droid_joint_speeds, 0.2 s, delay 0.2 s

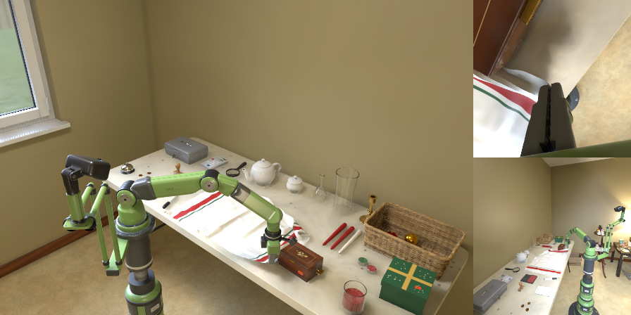R joints 9 71 54 -17 64 -27, 551 -91 52, 0 0 -100, 0 -100 0, 2. Camera 363 -1301 1153, 3 89 -45, 100 -4 0

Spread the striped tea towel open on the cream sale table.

[-0.15, -0.68, 0.64, -0.07, -0.10, 0.01, 0.97]
